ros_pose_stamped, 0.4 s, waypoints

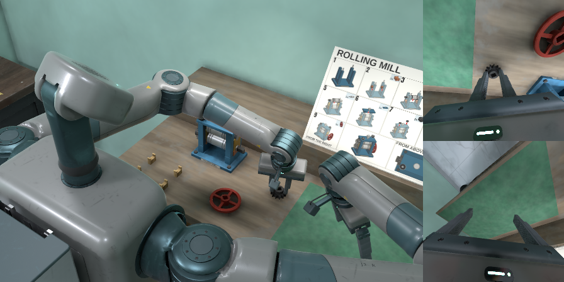R 506 -405 118, 25 -23 -94, 67 74 0, 120. L 638 -145 27, 32 12 -94, -34 94 0, 31. Base. Camera -285 -490 1008, 65 42 -64, 55 -84 1
right_pose: {position: {x: 0.5059, y: -0.4053, z: 0.1179}, orientation: {x: 0.357, y: 0.918, z: -0.062, w: 0.161}}
right_gripper: {position: 0.1201}
left_pose: {position: {x: 0.6384, y: -0.1446, z: 0.0275}, orientation: {x: -0.171, y: 0.970, z: 0.031, w: 0.171}}
left_gripper: {position: 0.0310}
base: {forward: 0.0000, left: 0.0000, turn_left: 0.000}

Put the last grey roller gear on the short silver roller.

left_pose: {position: {x: 0.6385, y: -0.1448, z: 0.0415}, orientation: {x: -0.171, y: 0.970, z: 0.030, w: 0.171}}
left_gripper: {position: 0.0000}
base: {forward: -0.0001, left: 0.0000, turn_left: 0.000}
